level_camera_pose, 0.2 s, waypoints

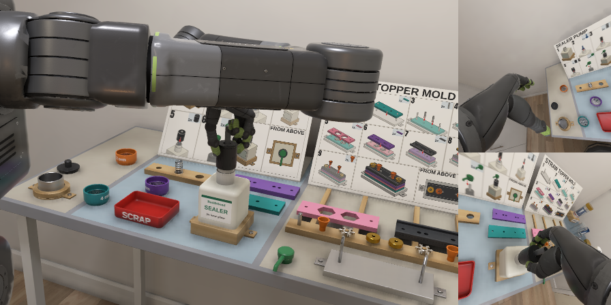R 12 331 879, 0 100 0, 83 1 56, 32, tips 15 24 124, 25 71 125, 7 71 125, -10 40 59, -21 40 53. L -312 45 1027, 0 100 0, -2 0 -100, 96, tips 15 12 123, 21 -106 124, 4 -106 125, -13 -107 122, -28 -104 102. Camera 516, 2 36 93, 100 -5 0
R503583470500600500583501556032t500500500i500500500m500500500r500500500l500500500 L422511507500600500498500400096t500500500i500500500m500500500r500500500l500500500

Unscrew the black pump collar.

R503583470500600499572501569017t504535486i497480494m499481493r500501499l500500499
